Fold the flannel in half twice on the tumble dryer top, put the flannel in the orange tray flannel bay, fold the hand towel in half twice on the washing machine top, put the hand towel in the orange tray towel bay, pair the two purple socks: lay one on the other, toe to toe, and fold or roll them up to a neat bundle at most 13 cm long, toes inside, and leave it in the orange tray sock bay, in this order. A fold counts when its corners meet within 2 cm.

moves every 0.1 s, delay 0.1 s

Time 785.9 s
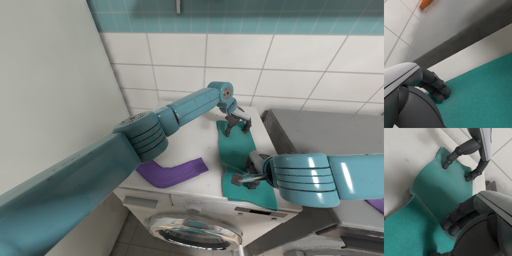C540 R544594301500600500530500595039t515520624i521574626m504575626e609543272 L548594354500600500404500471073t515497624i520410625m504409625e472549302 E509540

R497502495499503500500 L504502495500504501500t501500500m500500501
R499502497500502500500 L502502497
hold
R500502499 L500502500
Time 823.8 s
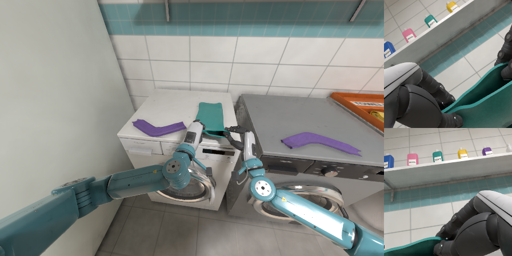C540 R535583347445519581549428550000t514536626i521551626m503550626e606589252 L509585352530556577490583444003t515465625i522447626m503446627e421592289 E509540

R501485507494499496500 L500485507494500501500
R501485507494498496500 L500484507494500501500
R500486508494498496500 L501484507495500501500
R500486508494499496500 L502484508495500501500
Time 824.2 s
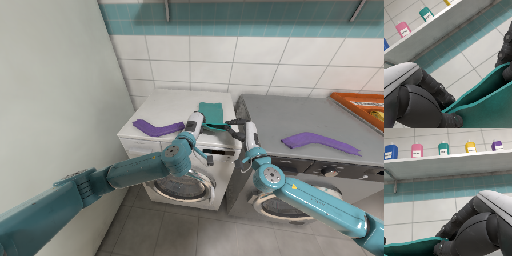C540 R535577350444529578543430557000t514536626i521551626m503550626e609583255 L509579354529562573489578438003t515465625i522447626m503447626e422587293 E509540

R500485508494499496500 L502484508495500501500
R501485507494499496500 L501484507494500501500
R501485506494499496500m501493497 L501485507494500501500e505485511
R500486506494499496500 L501485507495499500500
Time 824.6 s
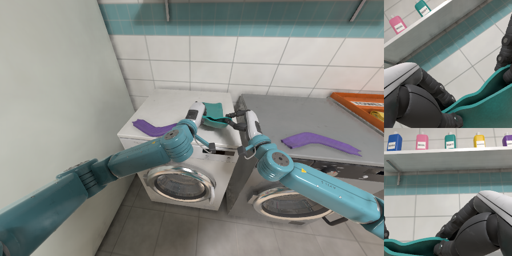C540 R535571353445539574539433564000t514536626i521550626m503550626e611575260 L510572357528568567488572432003t515465625i522448626m503447626e425582298 E509540

R500486507494499496500 L501485507495499500500
R500486508494499497500 L501485506495500501500
R501486508495499497500e503476510 L501484506495500501500
R501487507495499496500 L500486507495500501500
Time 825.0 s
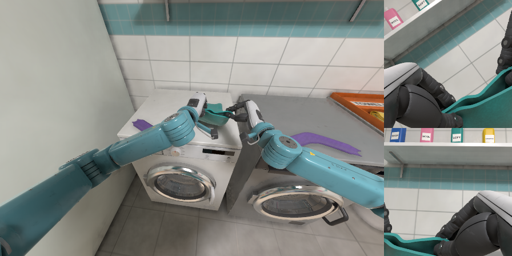C540 R535566356446548569534437570000t514535626i521550626m504550627e612566264 L510567360527573562488567426003t515465625i522448626m503447626e428577301 E509540

R501489506495499496500 L500488506496500501500
R500492504496500498500 L501491504497500500500
R500494502498500499500 L501493503498500500500
R500496501499500499500 L500496501
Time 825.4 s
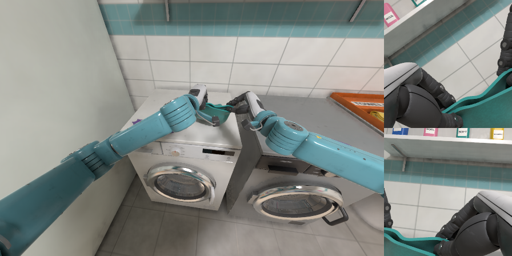C540 R535562358448554566531440574000t514535626i521550626m504550627e612560267 L511562362527577558488562423003t515465625i522448626m503447626e430573303 E509540

hold
hold
hold
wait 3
L500500500499500500500
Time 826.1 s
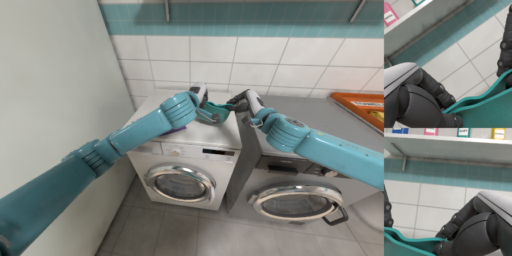C540 R535561358448555566531440574000t514535626i521550626m504550627e612559267 L510561362527577558487562423003t515465625i522448626m503447626e430573303 E509540

hold
hold
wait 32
R501498502499500500500 L500498502499500500500
R501495505498500500500 L501496505498500500500
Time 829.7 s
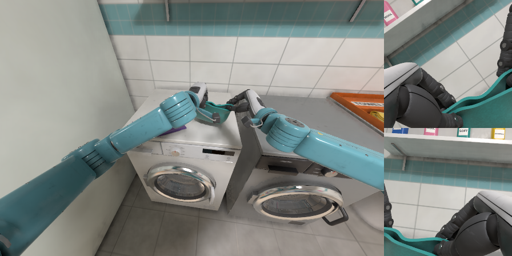C540 R535561358448555566531440574000t514536626i521550626m504550627e612559267 L511561362527578557487561422003t515465625i522448626m503447626e430573304 E509540

R501492508496499501500 L501492508497500500500
R501490510495499501500 L502490510496500501500
R501488513494500501500 L502488513494500501500e508482508
R501486514494500500500 L503487514493500501500
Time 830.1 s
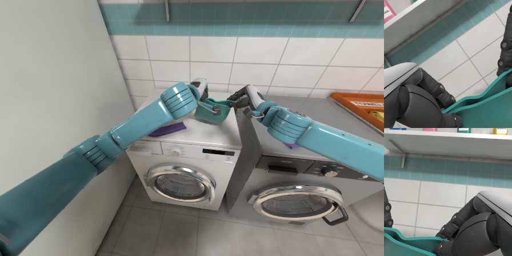C540 R536558362447558562531445578000t514536626i521550626m504550627e611554270 L511558366526581553487557419003t515465625i522448626m503447626e433568306 E509540

R501485515493500500500 L502485515493500501500
R502484515493500501500 L502485515493500501500
R502484515493500501500 L502485516493500501500
R502484515493500501500 L502485515494500501500
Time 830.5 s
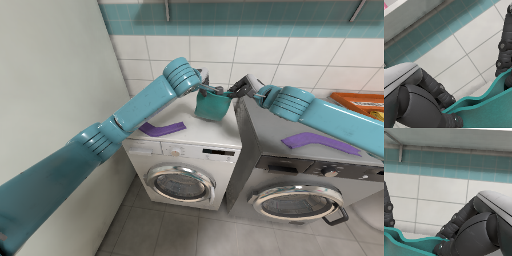C540 R537552368446563556532454583000t514535626i521550626m504550627e608545274 L512552372524586544486548413003t515465625i522448626m503447626e438559309 E509540

R502484515493500501500 L502484515494500501500
R502485514494500501500 L502484515494500501500
R502487513495500501500e491481507 L502486514494500501500
R501488512495500501500 L502489512495500501500
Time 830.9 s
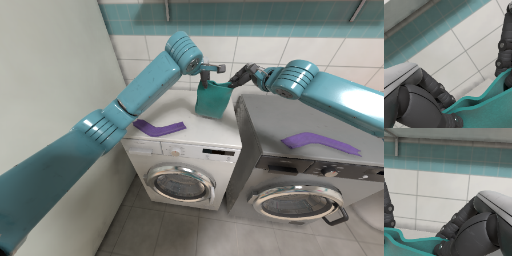C540 R537546374445568549532463587000t513535626i521550626m504550627e604538277 L513546378523591535485539409003t515466626i522448626m503448626e444550310 E509540

R502490510496500500500 L502491509496500500500
R501493506497500500500 L502494506497500500500
R501497503 L501497503
hold
